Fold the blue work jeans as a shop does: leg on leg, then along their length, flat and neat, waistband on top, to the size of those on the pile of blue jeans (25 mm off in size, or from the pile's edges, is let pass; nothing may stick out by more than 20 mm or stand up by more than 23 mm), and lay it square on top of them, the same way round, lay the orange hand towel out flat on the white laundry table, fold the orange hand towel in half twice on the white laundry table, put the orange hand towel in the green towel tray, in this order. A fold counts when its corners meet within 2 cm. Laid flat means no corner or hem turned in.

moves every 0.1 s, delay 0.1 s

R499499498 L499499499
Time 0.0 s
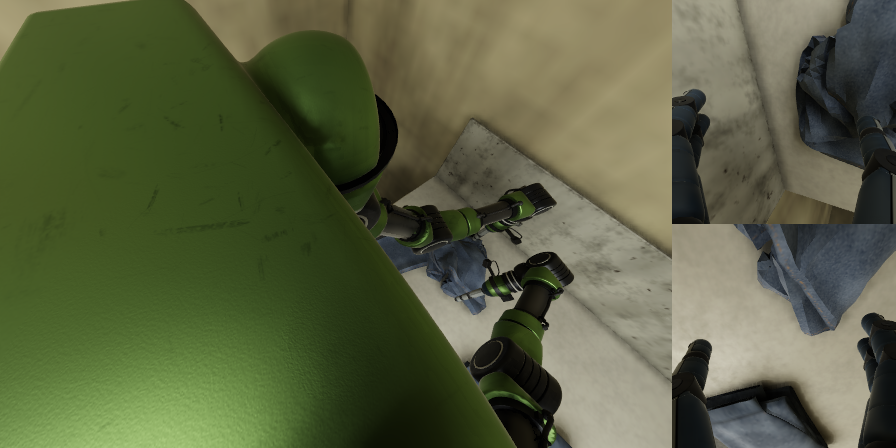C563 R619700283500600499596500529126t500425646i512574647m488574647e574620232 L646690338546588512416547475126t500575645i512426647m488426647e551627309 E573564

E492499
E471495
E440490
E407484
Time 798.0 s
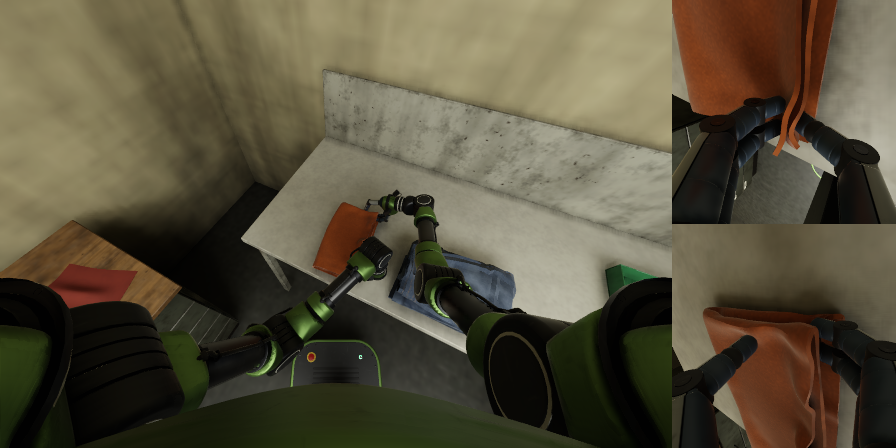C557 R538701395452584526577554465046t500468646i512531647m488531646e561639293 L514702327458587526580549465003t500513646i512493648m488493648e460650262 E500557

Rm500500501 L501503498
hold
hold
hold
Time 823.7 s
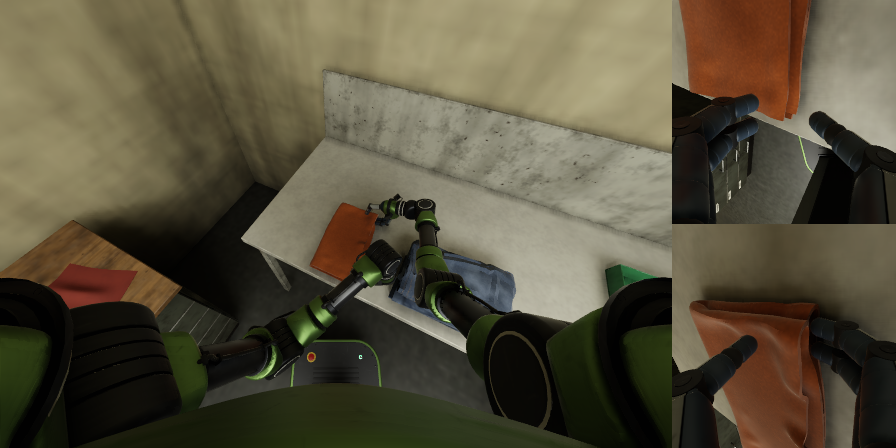C557 R539703392452584525577554466047t500468646i512531646m488531646e561640290 L520693321462588527582546465044t500531645i512470647m488470646e460650260 E500557

L505495497
L503497498500500499500
hold
hold
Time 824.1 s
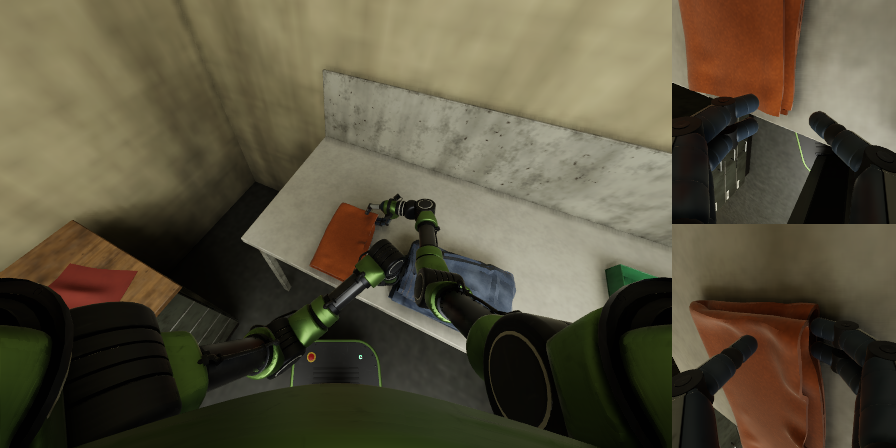C557 R539703392452584525577554466047t500468646i512531646m488531647e561640290 L522692320463589527582545465044t500531645i512470647m488470646e461650261 E500557

hold
L498500500
L497501501
L496502502
L495503502500500501500
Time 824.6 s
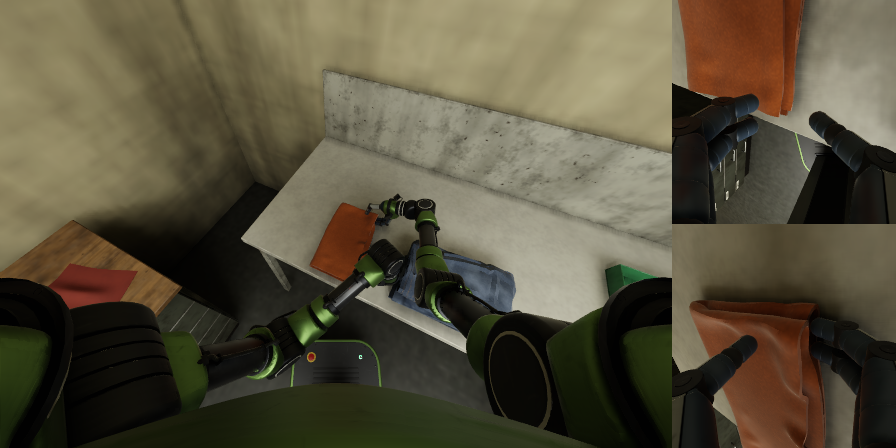C557 R539703392452584525577554466047t500468646i512531646m488531647e561640291 L521692320463589527582545465044t500531645i512470647m488470646e461650261 E500557

L493505503
L492506504500500502500
Ri500502501m500502501 L490506505
L490506505500500502500
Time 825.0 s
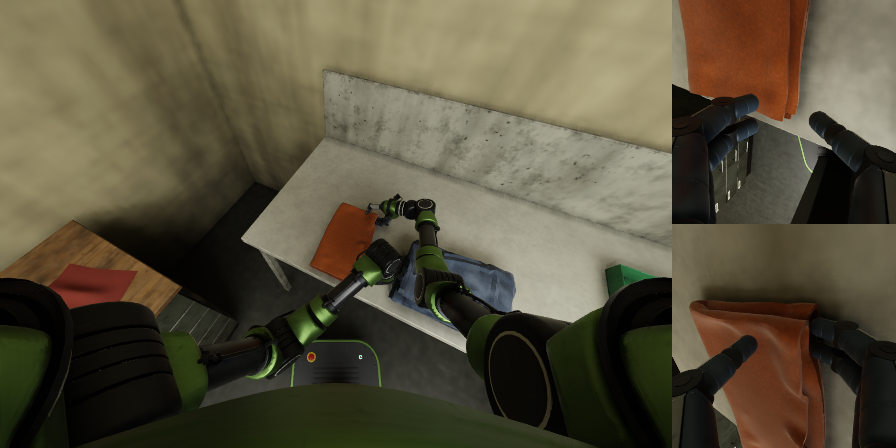C557 R539703392452584525577554466047t500468646i512531646m488531647e561640291 L519694321462588527582546465044t500531645i512470647m488470646e460650261 E500557

L490506505
Rm500503501 L490506505
L490506505500499501500
L489506504500499502500
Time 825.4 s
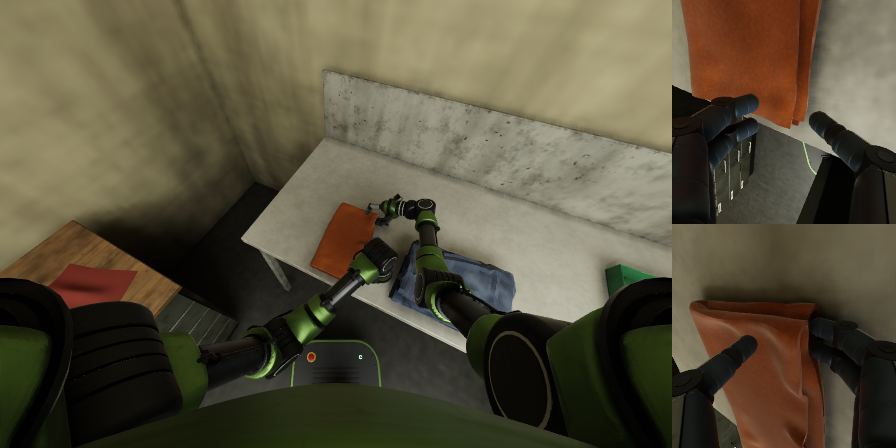C557 R539703392452584525577554466046t500468646i512531647m488531647e561640290 L516696323460588527581547465044t500531645i512470647m488470646e460650261 E500557

L490506504
L490506504500500502500
L491507504
L492509504
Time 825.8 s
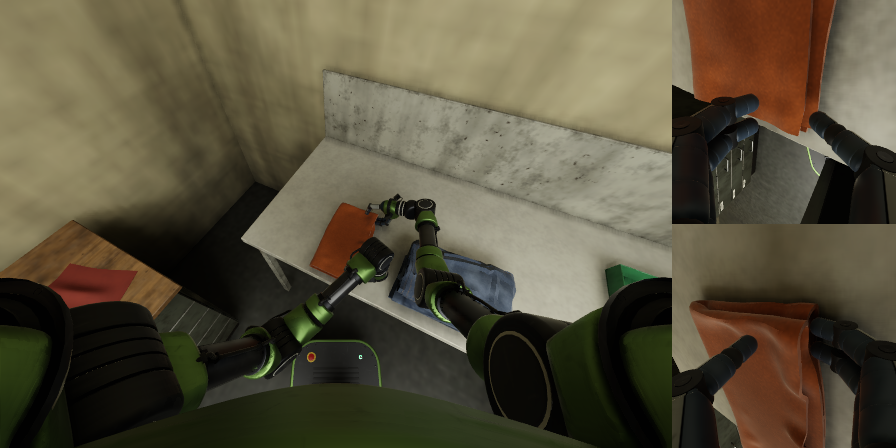C557 R539703392452584525577554466046t500468646i512531647m488531647e561640290 L513698325458587526580549465044t500531645i512470647m488470646e459650261 E500557

L494511503
Ri500503500 L495511501
L496510500
Rm500503500 L497509501500500500500
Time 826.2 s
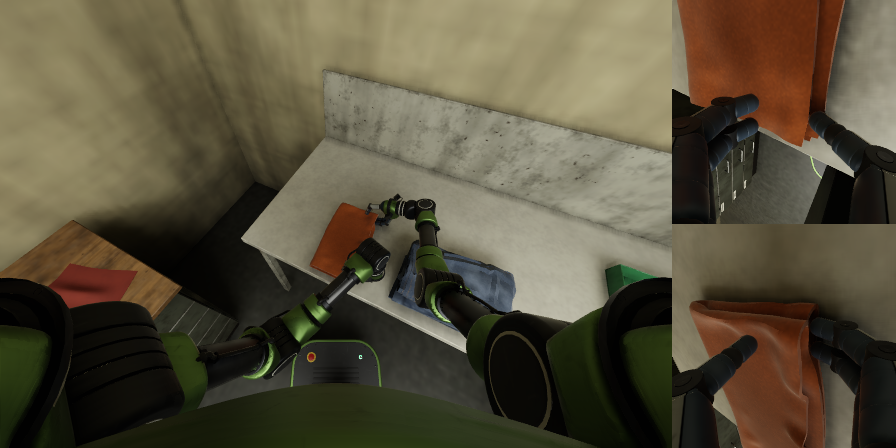C557 R539703392452584525577554466046t500468646i512531647m488531647e561640290 L511701326458587526580549465044t500531645i512470647m488470646e458650261 E500557

L498507501
L498505500
hold
hold
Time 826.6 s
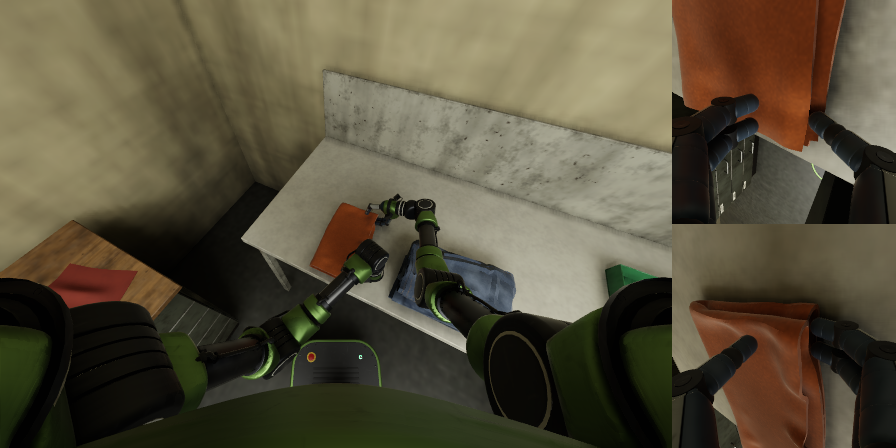C557 R539703392452584525577554466047t500468646i512531646m488531646e561640290 L511704326458587526580549465043t500530645i512470647m488470646e458651261 E500557

hold
Lt500501501
Rm500503501 Lt500502501
hold
L499501500
hold
L498501499t500502500
R499502499 L498500498
L497500497
R499501498i500502501 L497500496
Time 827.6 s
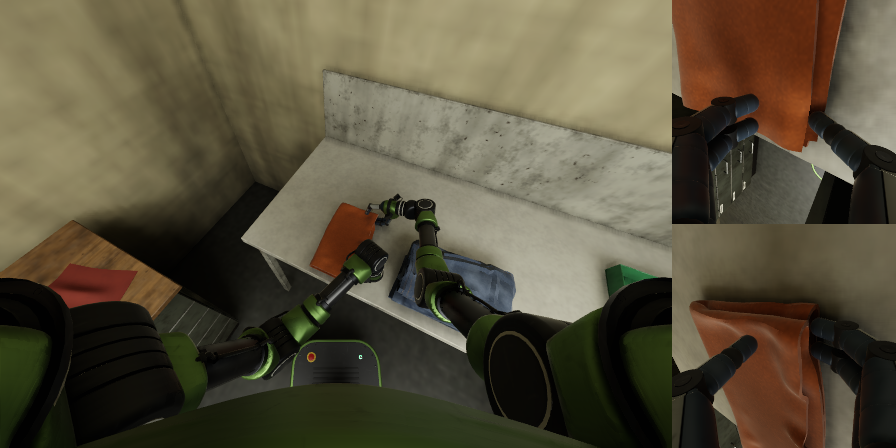C557 R539703392452584525577554466047t500468646i512531646m488531647e561640291 L511704326458587526580549465043t500531645i512470647m488470646e457651261 E500557

L496501496t500502500
L496501496
hold
hold
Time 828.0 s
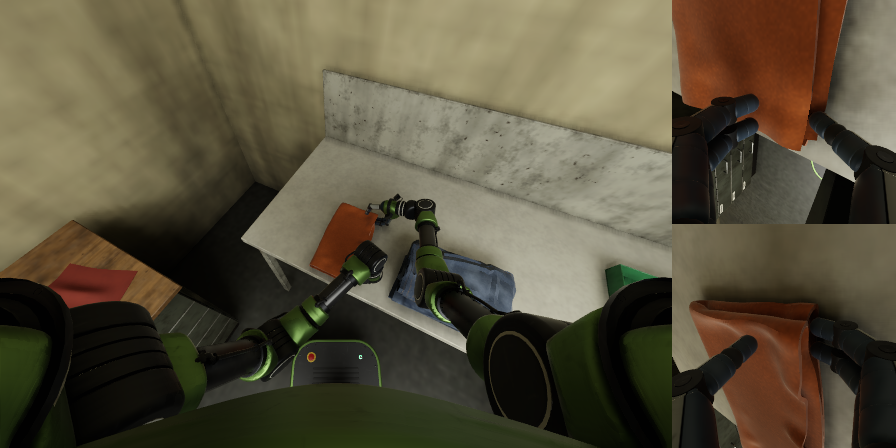C557 R539703392452584525577554466046t500468646i512531647m488531647e561641290 L510704325458587526580549466044t500531645i512470647m488470646e456651260 E500557

hold
R499501499
Ri500503500
Rm500504500
L499499499
R501500498m500504501 L501497499
R504498497 L502495498t500501501
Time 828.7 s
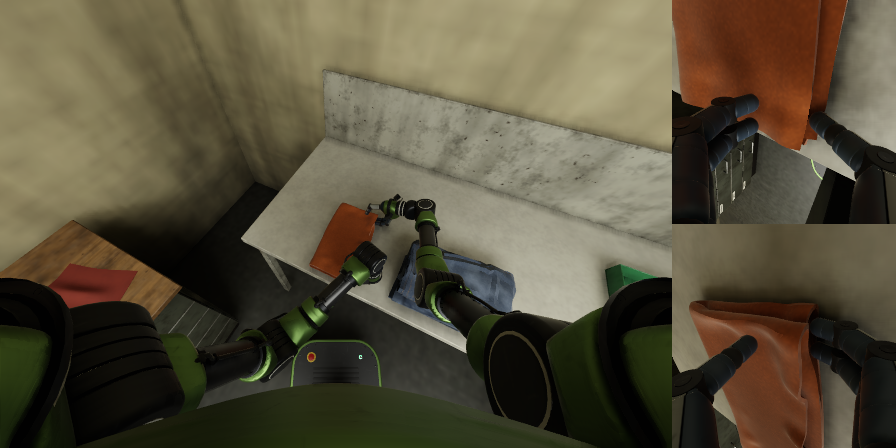C557 R539703392452584525577554466046t500468646i512531646m488531646e561641290 L510704325458587526580549466044t500531645i512470647m488470646e456651259 E500557

R507497495m500504501 L504492498t500501501
R510495494501501500500 L506488497
R512492493 L509485496500501500500
R514489494i500501500 L511485495t500499500
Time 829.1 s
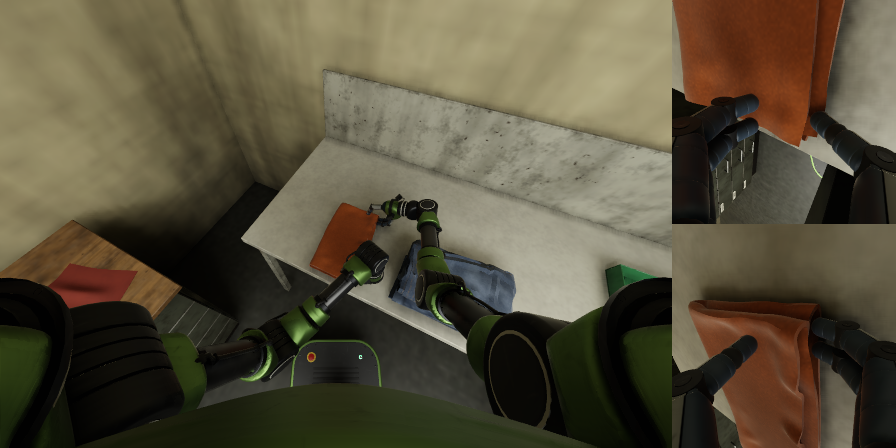C557 R541703390452584525577554466048t500468646i512532647m488532647e562641289 L511702324458587526580549465045t500532646i512470647m488470646e457651259 E500557

R514486495i500499500m500499500 L512486494500500499500
R514484496i500498500m500497500 L512487494500500498500t500499499
R513484496 L512487493500500497500
R513483496 L511488493500500497500
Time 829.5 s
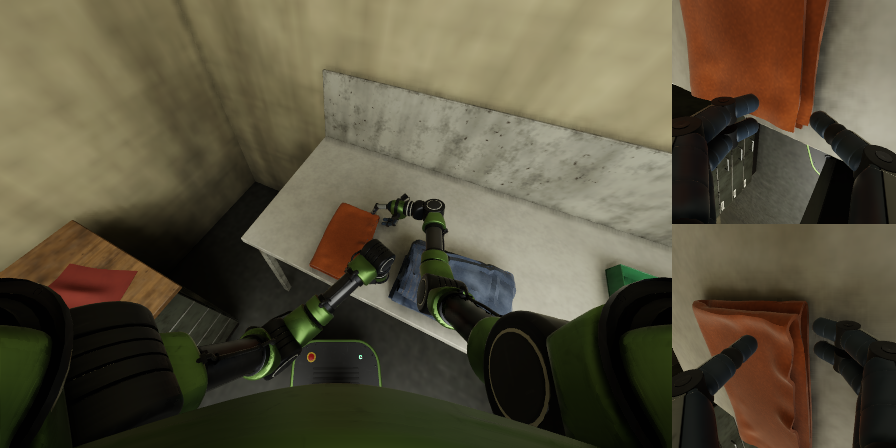C557 R546699389452584526577554466049t500468646i512532647m488533647e562642286 L515697323459587526580549465044t500532646i512470647m488470646e459650260 E500557

R513483496 L511488493500500497500
R512484496 L511489493
R510485496 L510490494500500498500
R508488497 L508492495
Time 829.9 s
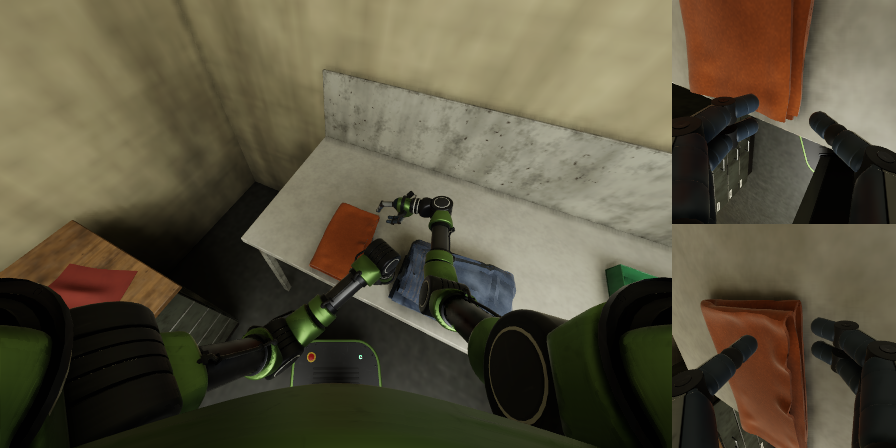C557 R550694388452584526577554466047t500468646i512531647m488532647e564643285 L519694321461588526582546465044t500531645i512470647m488470646e460650260 E500557

R506490498 L506494496500500498500
R504493498 L504496497
hold
hold
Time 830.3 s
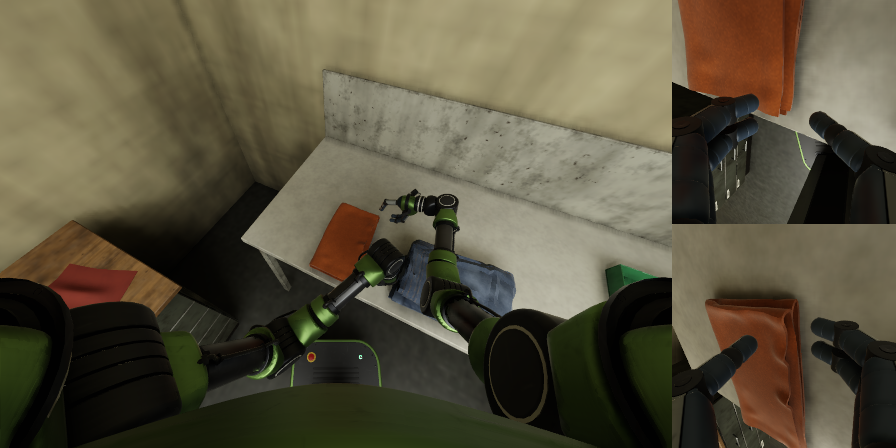C557 R553691387452584526577554466047t500468646i512531647m488532647e564643285 L521692320463589526582545465044t500531645i512470647m488470646e461650261 E500557

hold
L498501499
L498502500
L496504500501500501500
L495505500
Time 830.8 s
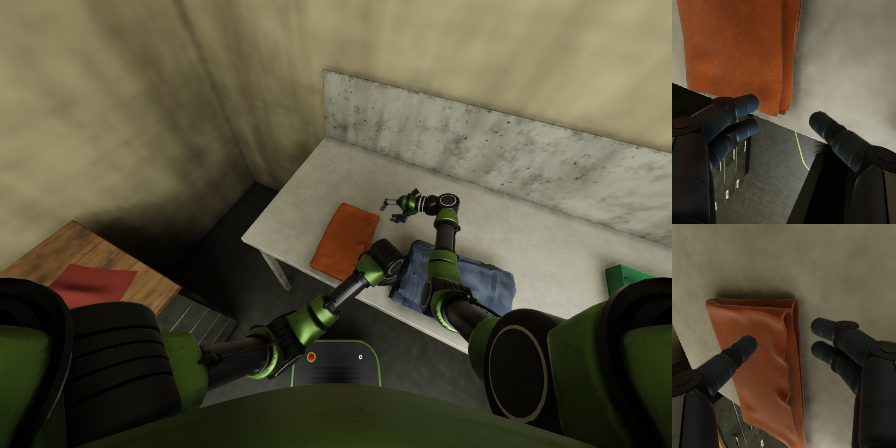C557 R553690387452584526577554466047t500468646i512531647m488532647e565643285 L521692320463589526582544465044t500531645i512470647m488470646e461650260 E500557

L494506500
L494507500500500501500
L494508501500500502500
L494509501
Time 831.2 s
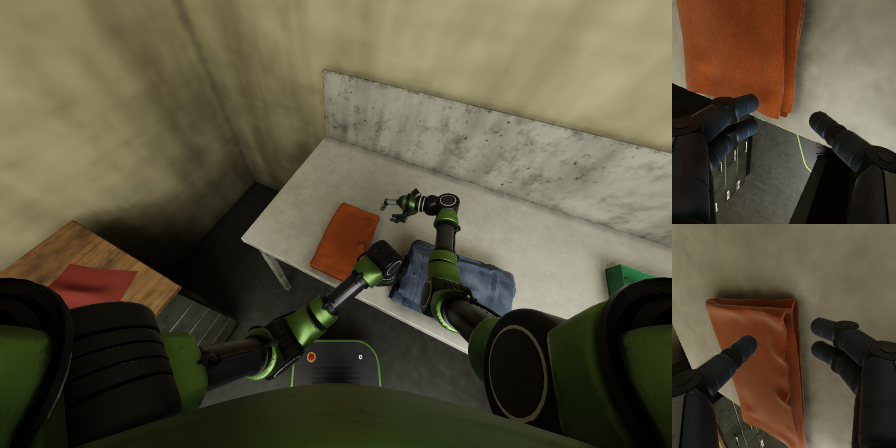C557 R553690387452584526577554466047t500468646i512531647m488532647e565643285 L520694320462589527582546465044t500531645i512470647m488470646e460650260 E500557

L494508501
L493508500500500501500
L493508500500500502500
L493509500
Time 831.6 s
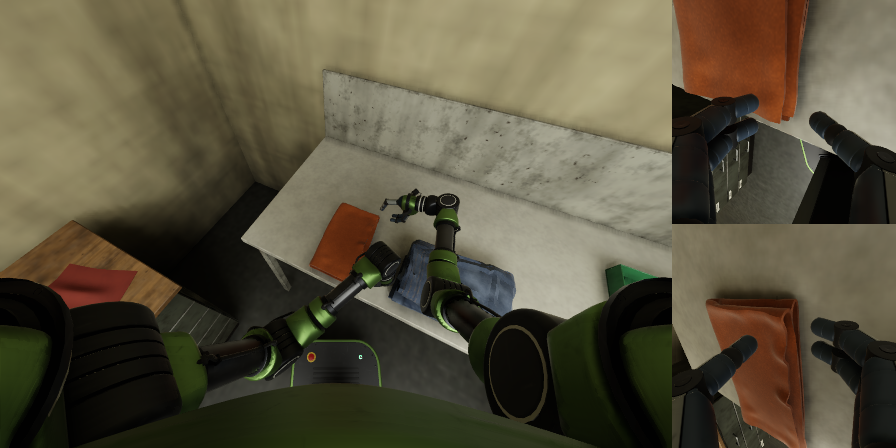C557 R553690387452584526577554466047t500468646i512531647m488532647e565643285 L518697321461588527581547465044t500531645i512470647m488470646e459650260 E500557

L494509501
L494509501500500501500
L493508501500500502500
L493508500
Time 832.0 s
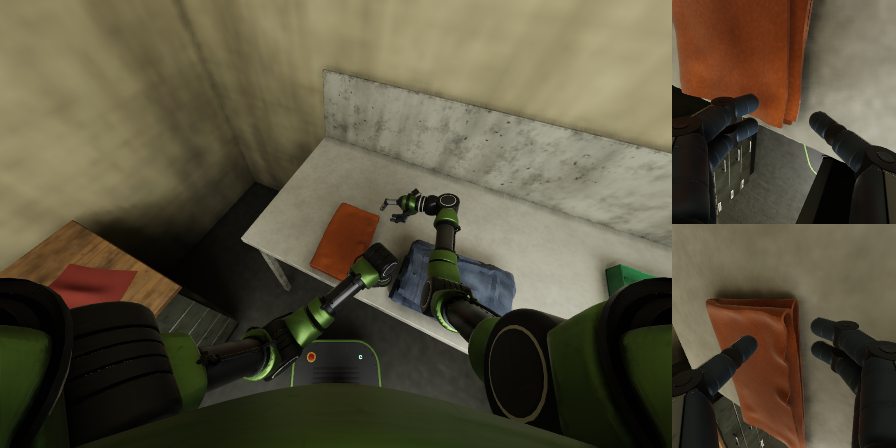C557 R553690387452584526577554466047t500468646i512531647m488532647e565643285 L516700321459587527580548465044t500531645i512470647m488470646e459650260 E500557

L493508500
L493508500
L493507501
L493506501
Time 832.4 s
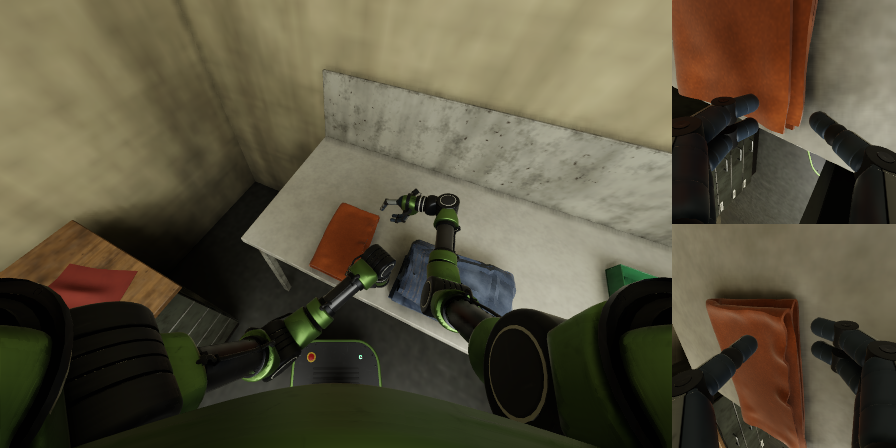C557 R553690387452584526577554466047t500468646i512531647m488532647e565643285 L514702321458587527579550465044t500531645i512470647m488470646e458651259 E500557

L491504501
L490503501
L490501500
L491500500
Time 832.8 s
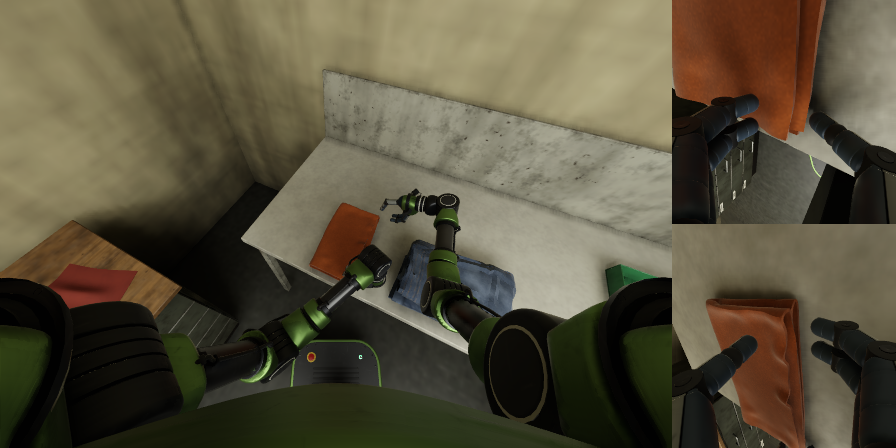C557 R553690387452584526577554466047t500468646i512531647m488532647e565643285 L512704322458587527579550465044t500531645i512470647m488470646e457651259 E500557

L492500500
L494500500
hold
hold
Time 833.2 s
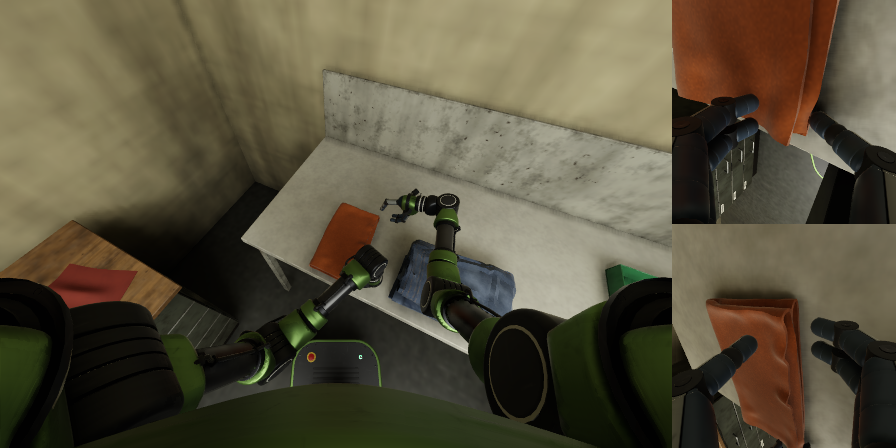C557 R553690387452584526577554466047t500468646i512531647m488532647e565643285 L510705322458587527579550465044t500531645i512470647m488470646e455651258 E500557

L498499499
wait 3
L501499499
L503498498
L506497497500499500500
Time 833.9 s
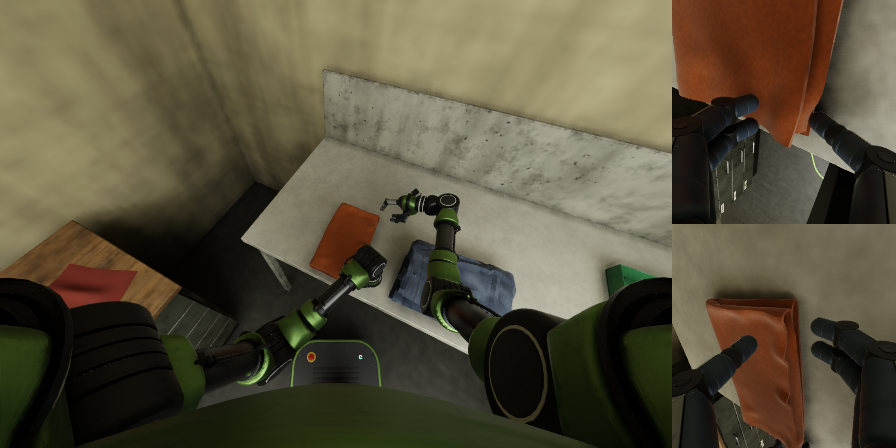C557 R553690387452584526577554466047t500468646i512531647m488532647e565643285 L509704322458587527579550465044t500531645i512470647m488470646e455651258 E500557

L507495496
L508493495
L509491495
L510489495500500499500
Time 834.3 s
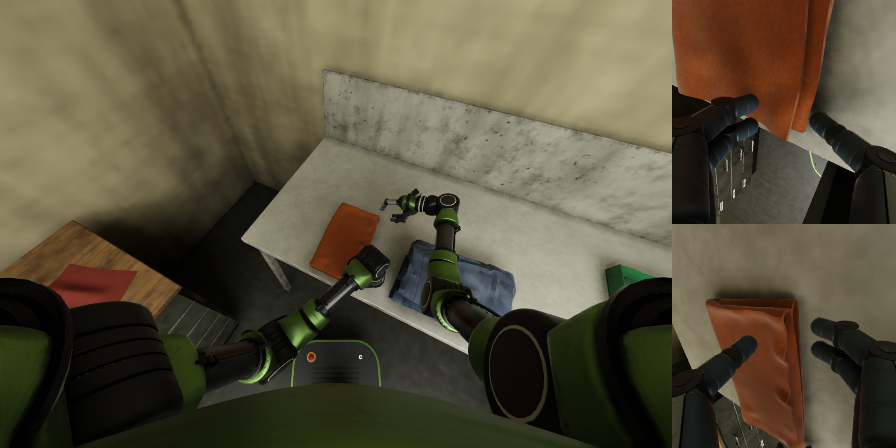C557 R553690387452584526577554466047t500468646i512531647m488532647e565643285 L511703322457587526580550466044t500531645i512470647m488470646e456651258 E500557

L510488495500500498500
L510487496
L509487497500500498500
L509486498500500498500
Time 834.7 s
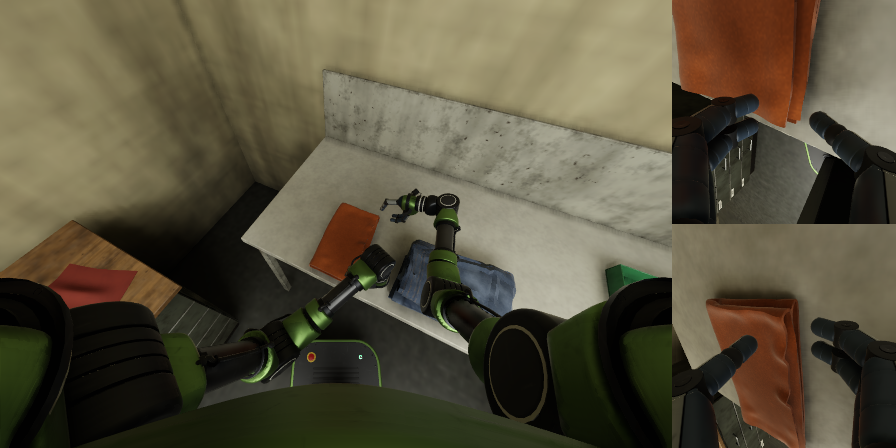C557 R553690387452584526577554466047t500468646i512531647m488532647e565643285 L515700320459587526580549466044t500531645i512470647m488470646e458651259 E500557

L509486498500500497500
L508486498
L508487497500500498500
L507488497501500498500
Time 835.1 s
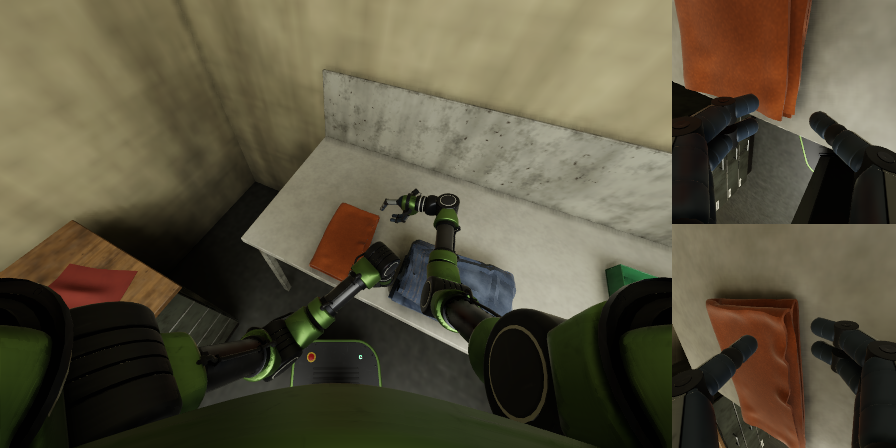C557 R553690387452584526577554466047t500468646i512531647m488532647e565643285 L518696320461588526582546466044t500531645i512470647m488470646e459650260 E500557

L507489498
L505491499
L503493499500500499500
hold
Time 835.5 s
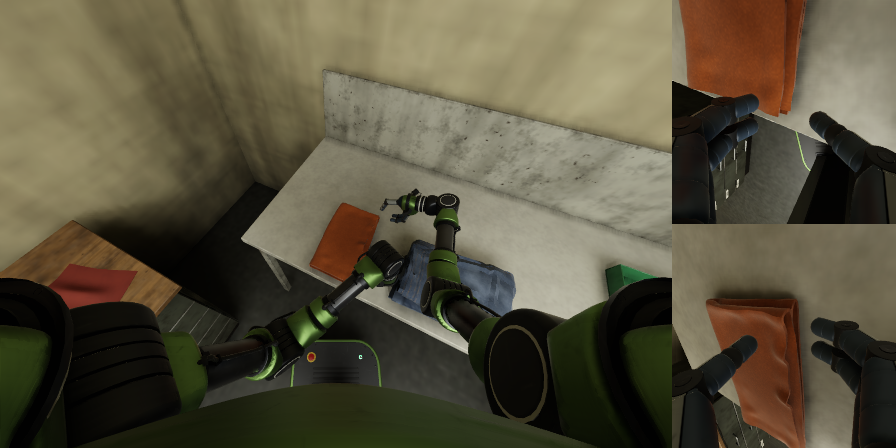C557 R553690387452584526577554466047t500468646i512531647m488532647e565643285 L521692319462589527582545466044t500531645i512470647m488470646e460650260 E500557

hold
L500499499
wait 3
R498498499t500496500i500503500m500503500 L498497502501502500500t500504500i500495500m500495500
R497497499500500499500i500504500m500504500 L497495505502505500500t500505500i500494500
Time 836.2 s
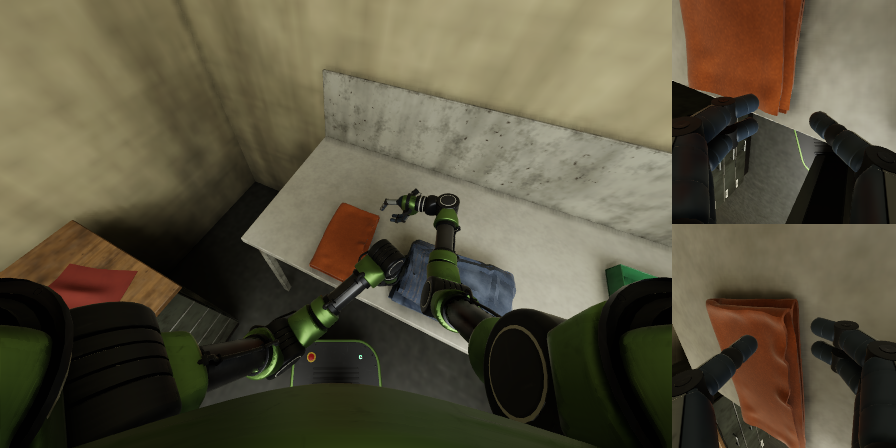C557 R553690387452584526577554466047t500468646i512531647m488532647e565643285 L521691319463589527583545466044t500531645i512470647m488470646e461650260 E500557

R496496500499499498500 L497492510504509501500
R495495500499499497500 L497489513506512501500
R494492501499499497500 L496487518508516501500
R493491501499499496500 L495485522509518502500
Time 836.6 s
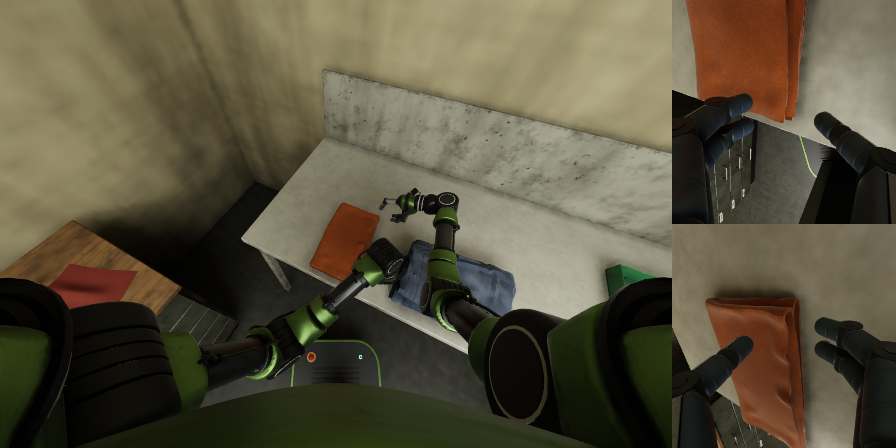C557 R552690387453585525578553466054t500464646i512535647m488535647e564643285 L521689322465588533579547461054t500536645i512465647m488466646e461650260 E500557

R492490501499499496500 L494484524509520502500
R491490502498500495500 L494482525510521503500
R490490502498500496500 L493481525510522503500
R489491502498500496500 L493480524510522503500
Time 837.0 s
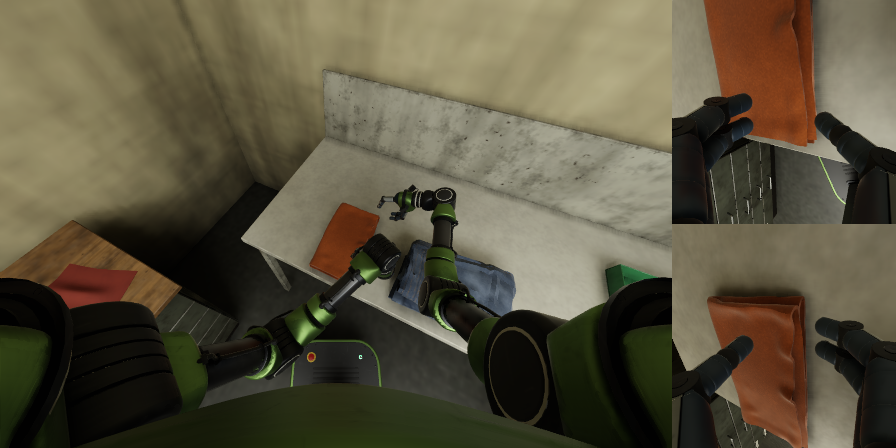C557 R550687388457587524580549466054t500464646i512535647m488535647e563643285 L520684331472583548569552450054t500536645i512465647m488465646e459650260 E500557

R490492502499499496500 L494480523509522504500
R490492502499499495500 L495480522509522504500
R489492503499500495500 L496481520509522505500
R490492503498500495500 L495481519509522505500
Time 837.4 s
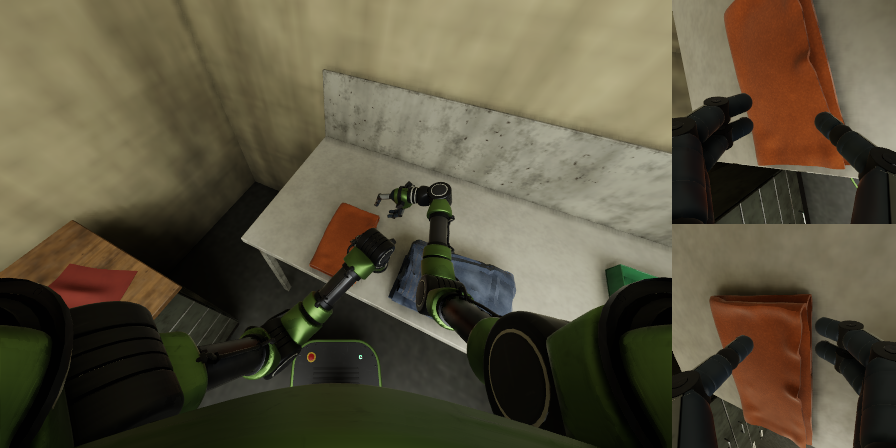C557 R547685389461589522583544465054t500464646i512535647m488535647e562643286 L519678339483576562553561440054t500536645i512465647m488465646e458650261 E500557

R490492503498500496500 L495482518509521505500
R490492502498500496500 L496482517509521505500
R490491502499501496500 L496483515509521506500
R490491502499501496500 L497483513508522507500
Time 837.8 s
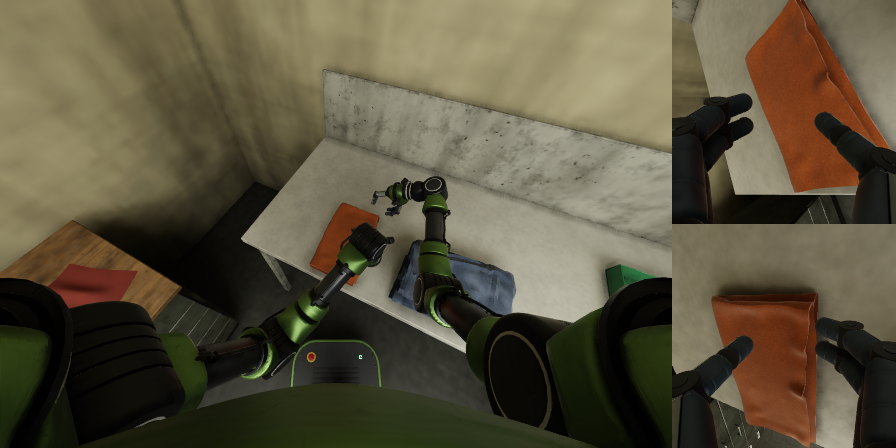C557 R544682390466592520585539464054t500464646i512535647m488535647e560642288 L518671346496569572534569436054t500536645i512465647m488465646e457651261 E500557

R489492501499501496500 L496483512508522507500
R489492501498501496500 L496484511508522507500
R489493501498501496500 L496486509508521507500
R489493501498501496500 L496488508507521508500
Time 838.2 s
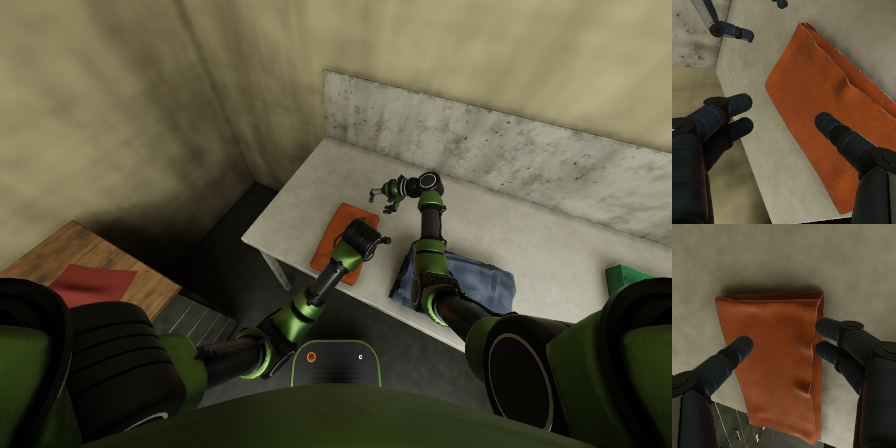C557 R541680391470594518586535463054t500464646i512535647m488535647e558642288 L518666351510562578513577437054t500536645i512465647m488465646e455651260 E500557

R490494500498501496500 L496488507507521508500
R490494500498501496500 L496489505506521509500
R490495500498501496500 L496491504506521509500
R490495501498501496500 L495492503506521509500
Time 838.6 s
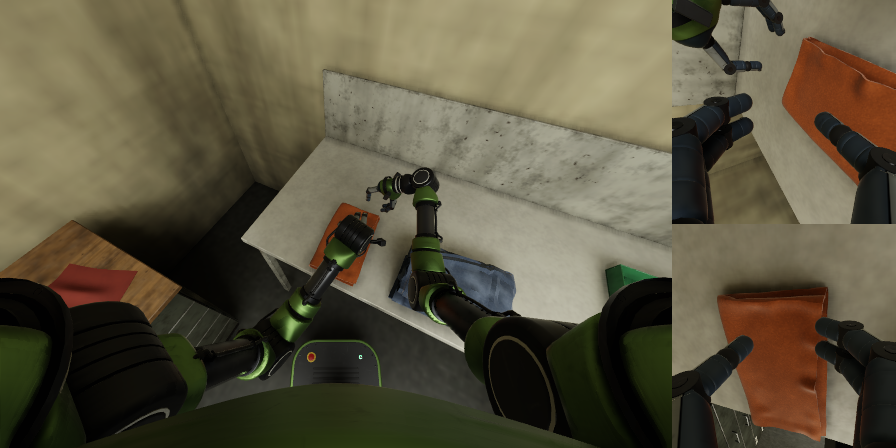C557 R538678392474595516587530461054t500464646i512535647m488535647e557641289 L518662354523558578491581443054t500536645i512465647m488465646e454651260 E500557

R490496500498502496500 L495493502506521509500
R489496500498502497500 L494494500506521510500
R490496499498502497500 L493495499506521510500
R491496499498502497500 L493496498505520510500
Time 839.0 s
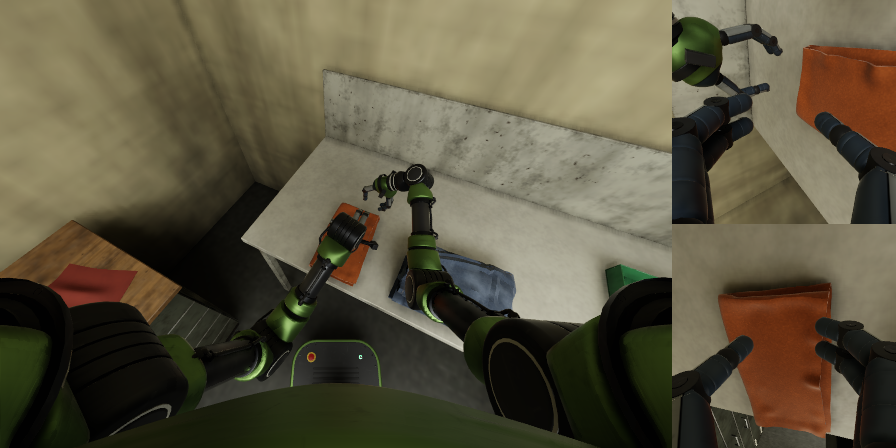C557 R535677392479597514587525459054t500464646i512535647m488535647e555641290 L517659355536556575470583453054t500536645i512465647m488465646e453651260 E500557

R493497499499501497500 L495498498503514507500
L497499498502508504500
L499499499
hold
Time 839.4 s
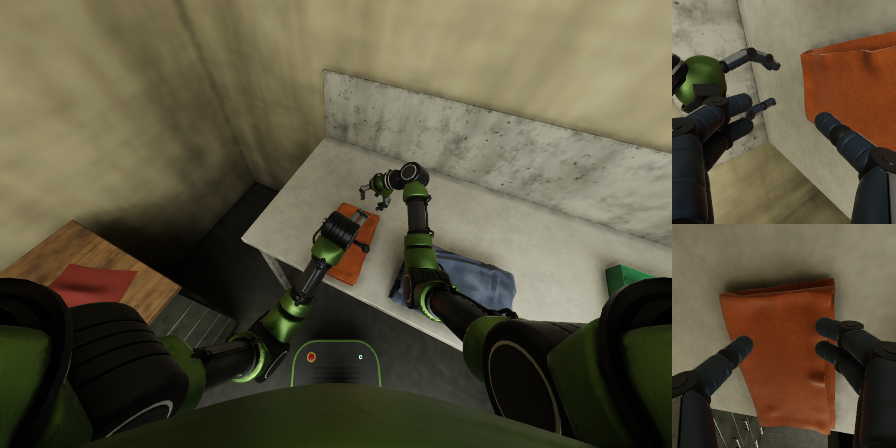C557 R533677392482597513588522457054t500464646i512535647m488535647e554641291 L516659354544556570455581464054t500536645i512465647m488465646e451652259 E500557

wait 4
L500499499
hold
hold
R496499499499501499500 L497500498501506504500
R493498498498501498500 L494501497502513507500
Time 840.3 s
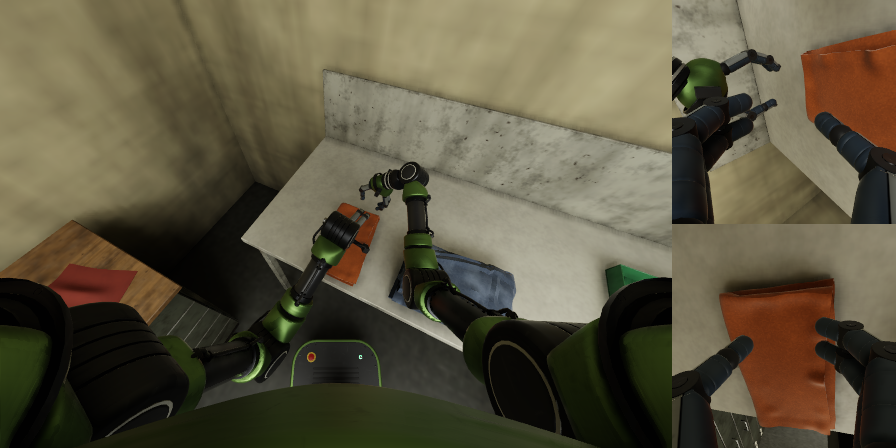C557 R533676392482598513588522457054t500464646i512535647m488535647e553641291 L516659355545556570454581464054t500536645i512465647m488465646e451652259 E500557

R490498498498502497500 L491502495503518510500
R490499498498502497500 L490503494503520511500
R489500498498502497500 L490504494503521512500
R490500498497502497500 L489505493503521512500
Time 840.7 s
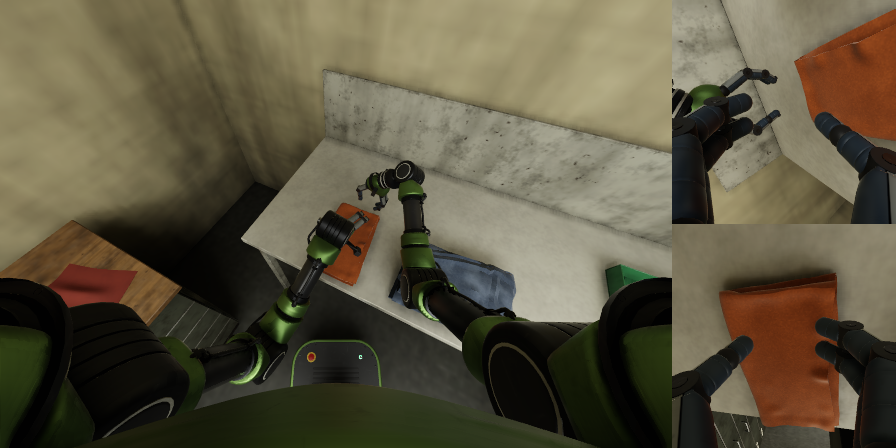C557 R530676392485598511587518455054t500464646i512535647m488535647e552640291 L514659353551559563440577477054t500536645i512465647m488465646e450652258 E500557

R490500497497502496500 L489506493503521512500
R490499497497502496500 L487507493502520512500
R489500497498502496500 L486508492502520513500
R489500497498502497500 L485509491501520513500
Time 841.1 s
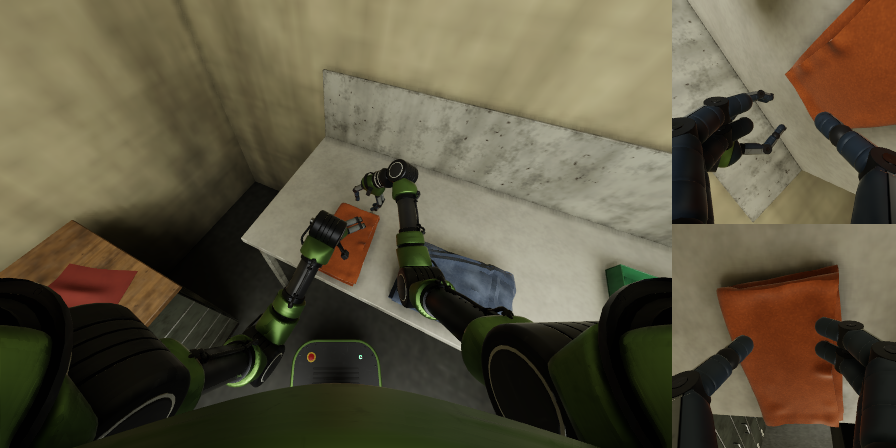C557 R527677391489599508587513452054t500464646i512535647m488535647e550640292 L511662351556565551427568495054t500536645i512465647m488465646e448652257 E500557

R489501497498503497500 L484510491501520513500
R491502497497503497500 L484511490501519513500
R491502497497503497500 L483512490501519514500
R490502497497502497500 L481513489500519514500
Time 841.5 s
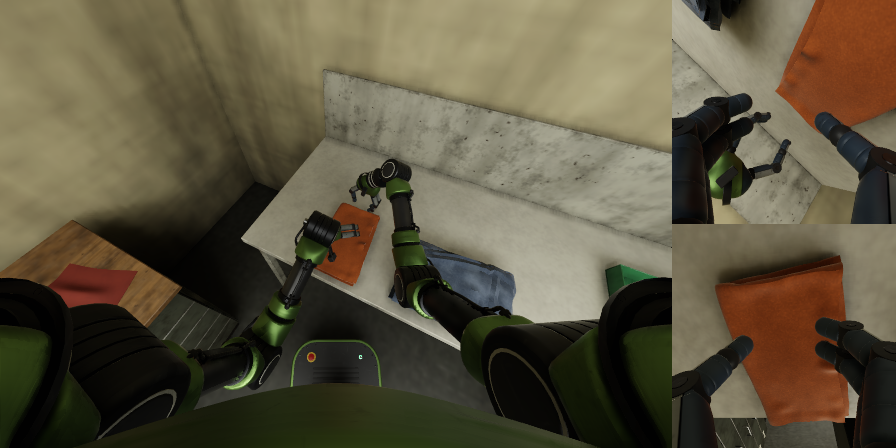C557 R524677391493600505586509449054t500464646i512535647m488535647e548640293 L506666348557572540419556514054t500536645i512465647m488465646e447653256 E500557

R490502497498502497500 L479513490500520514500
R490503496497502497500 L478513489499520514500
R490503496497502497500 L477513489499519514500
R490503496497503496500 L476513489499519515500
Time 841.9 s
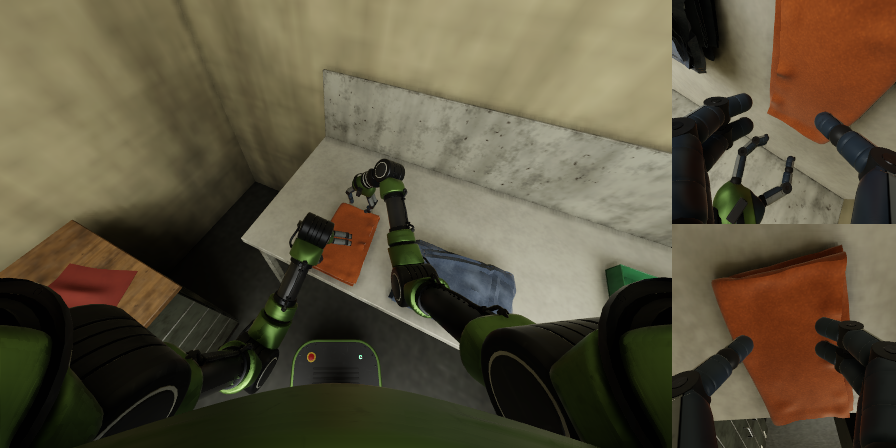C557 R521678390496600502585504447054t500464646i512535647m488535647e546639293 L499670344552581527416543533054t500536645i512465647m488465646e445653254 E500557

R491503495498503496500 L475513490499519515500
R491504495498503496500 L474513490498519515500
R491504495498502497500 L473513491497518515500
R492504495497502497500 L472512490497518515500
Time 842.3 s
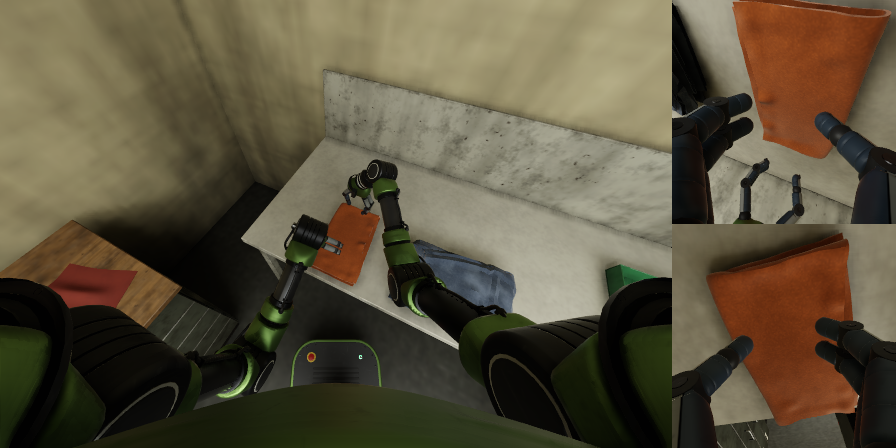C557 R518680389501600499583499444054t500464646i512535647m488535647e544639294 L491675341542589515419530550054t500536645i512465647m488465646e444653252 E500557

R491503495497502497500 L471512490497518515500
R491503495498503497500 L470512489497518515500
R491503495498503497500 L470511489496518515500
R492503495498503497500 L470510489496518515500
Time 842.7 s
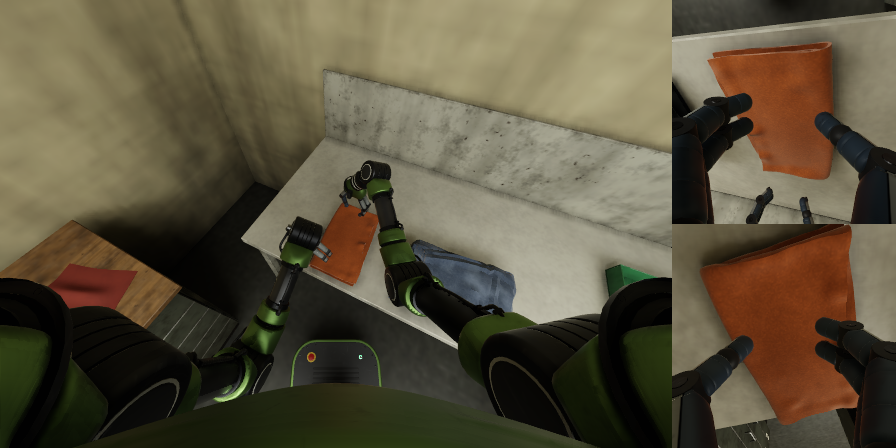C557 R515681388504600496581495442054t500464646i512535647m488535647e542638294 L481680337529596505427519565054t500536645i512465647m488465646e443653250 E500557

R492503495498502497500 L473508490496516514500
R493503497498502497500 L477507492497514512500
R495502497 L482505494497511509500
R496501498499501498500 L487504496498508507500
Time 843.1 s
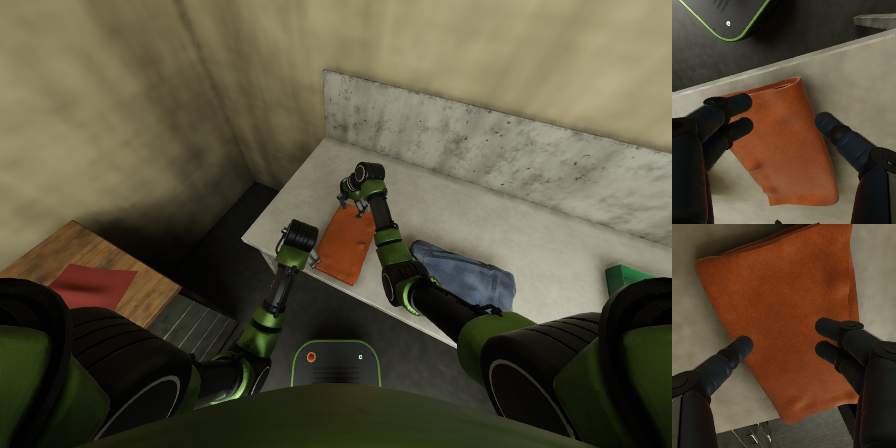C557 R513683386507600493580490440054t500464646i512535647m488535647e541638294 L472683334514599497437512577054t500536645i512465647m488465646e442653248 E500557

L492502497
L496500498
L498499499500501501500
L500499499
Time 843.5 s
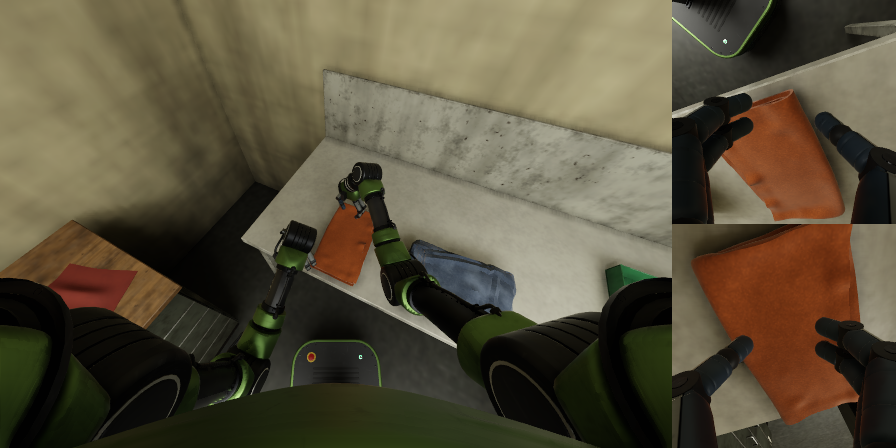C557 R512683386508599493579489440054t500464646i512535647m488535647e540638295 L469684333509599495441510580054t500536645i512465647m488465646e441653247 E500557

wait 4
R501500498
hold
hold
hold
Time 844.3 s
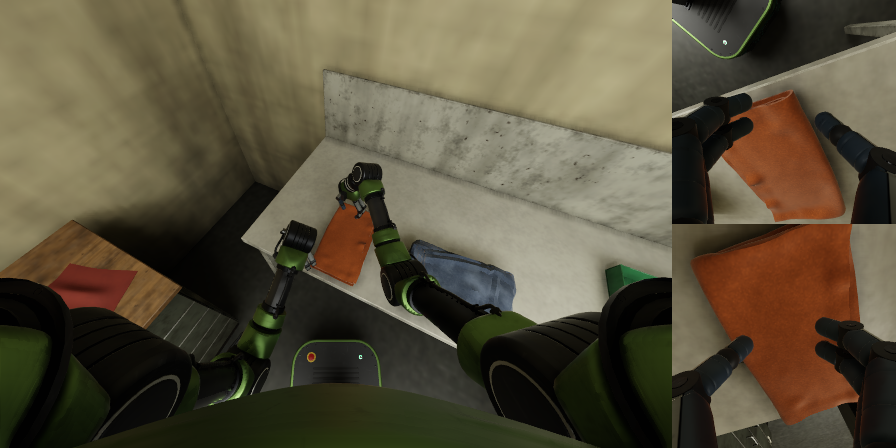C557 R512683386508599493579489440054t500464646i512535647m488535647e540638295 L469684333509599495441510580054t500536645i512465647m488465646e441653247 E500557

B500499501
B503493507
L501500499 B507480518
B512466532
